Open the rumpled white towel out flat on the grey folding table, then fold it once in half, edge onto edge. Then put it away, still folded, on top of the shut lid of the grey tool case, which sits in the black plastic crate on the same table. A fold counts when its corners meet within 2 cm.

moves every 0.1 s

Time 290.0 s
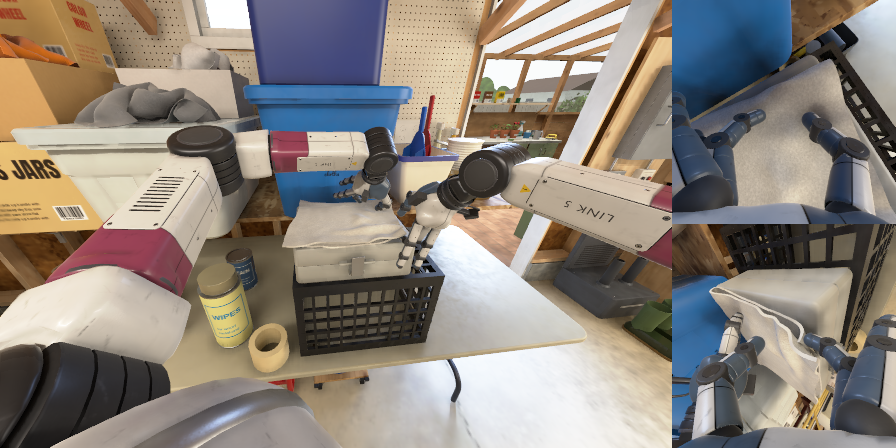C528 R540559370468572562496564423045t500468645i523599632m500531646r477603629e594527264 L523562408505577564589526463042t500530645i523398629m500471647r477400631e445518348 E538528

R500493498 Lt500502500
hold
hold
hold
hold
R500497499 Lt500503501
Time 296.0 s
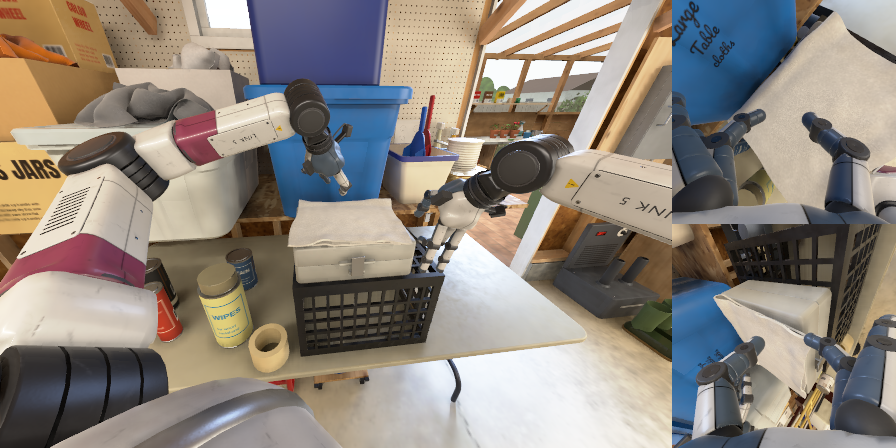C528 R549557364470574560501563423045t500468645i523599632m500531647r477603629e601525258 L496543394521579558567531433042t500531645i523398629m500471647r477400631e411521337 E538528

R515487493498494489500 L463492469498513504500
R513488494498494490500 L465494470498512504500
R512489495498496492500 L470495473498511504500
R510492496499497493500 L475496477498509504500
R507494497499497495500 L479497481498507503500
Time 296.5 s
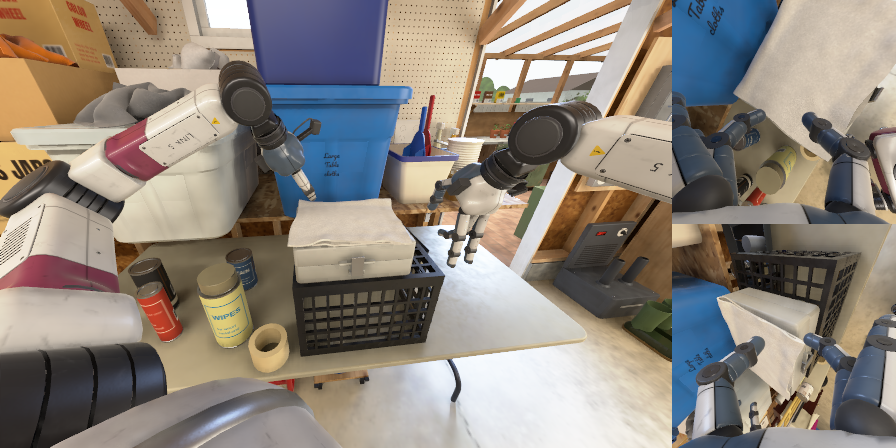C528 R556551360478580556519560422045t500468645i523599632m500531647r477603629e600519256 L479540378528581551550533420042t500531645i523398629m500471647r477400631e396530328 E538528

L484497486498506503500
L490498491499504502500
L495500496499502501500
hold
hold
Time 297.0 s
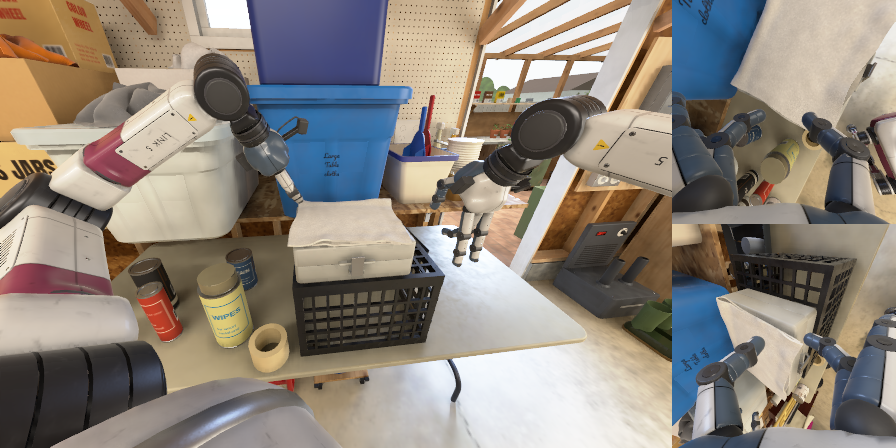C528 R557550360478581555521559422045t500468645i523599632m500531647r477603629e600518257 L474539374529583548543533416042t500531645i523398629m500471647r477400631e393533326 E538528

L500500500
R501499500t500496500m500504499 L499499499t500504500m500496500
R507496496t500487500m500512499 L496494496501501499500t500512500m500488500
R514492493t500482501m500518500 L492488493502501499500t500519500m500481500
R518489490t500485500 L489483490503502498500t500517500m500484500
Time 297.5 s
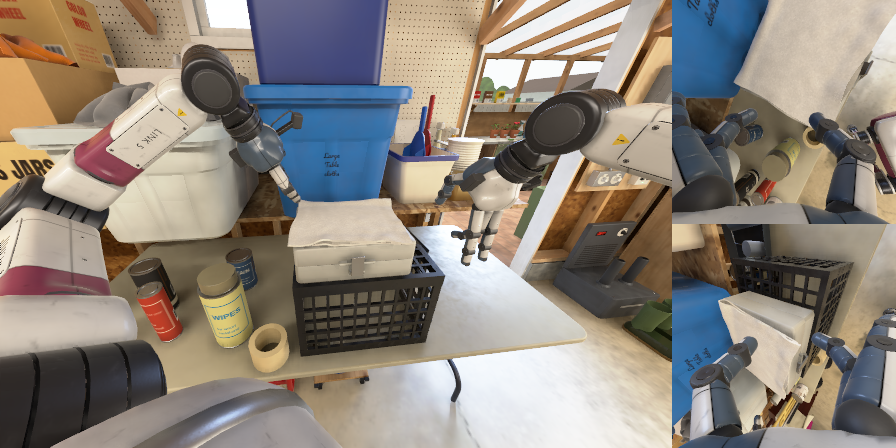C528 R561548358479581555521559422070t500456645i523599632m500544647r477603629e602518255 L472536372530582549543534416067t500542645i523398629m500458647r477400631e392534325 E538528

R520488488t500490500 L488480488504503498500
R521487488 L487480488504503498500
R521487488 L488480488504502498500
R521488489 L488481489504502498500
R520489490 L489482490503502498500
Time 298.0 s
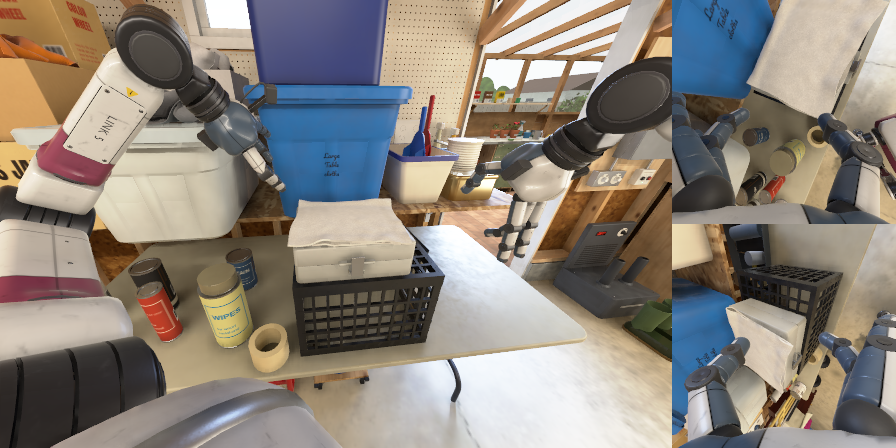C528 R571542353478581555521559422082t500450645i523599632m500549647r477603629e608516248 L466526366536577554541539417081t500550645i523398629m500452647r477400631e389536323 E538528

R516491492 L490486492502502499500
R511493494 L493489494502502499500
hold
R502499499 L499499499
L500500500
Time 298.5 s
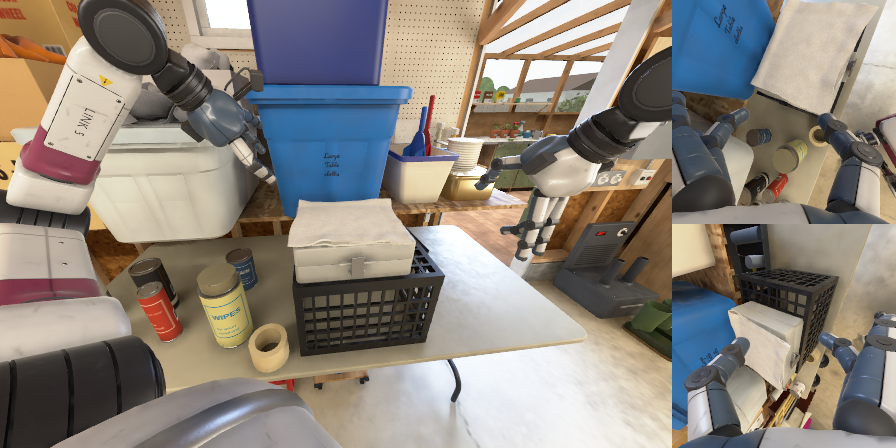C528 R576539350478581555521559422082t500450645i523599632m500549647r477603629e610515245 L463521363538575555539541417081t500550645i523398629m500452647r477400631e388537322 E538528

hold
hold
hold
hold
hold
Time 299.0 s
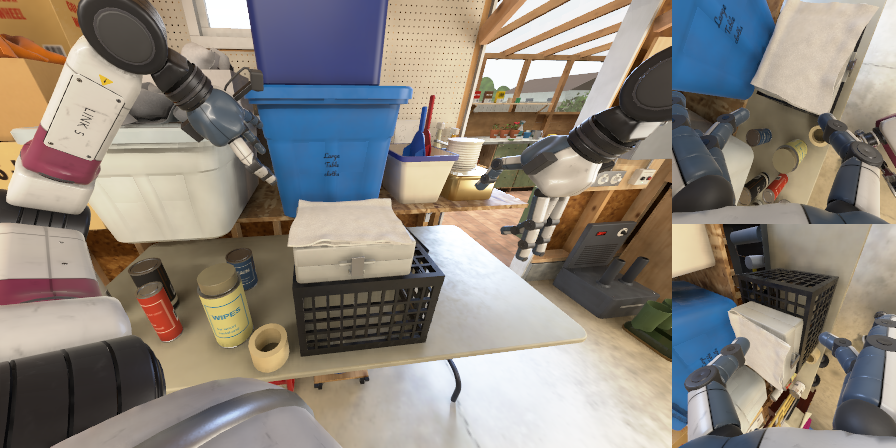C528 R576539350478581555521559422082t500450645i523599632m500549647r477603629e610515245 L463521363538575555539540417081t500550645i523398629m500452647r477400631e388537322 E538528

hold
hold
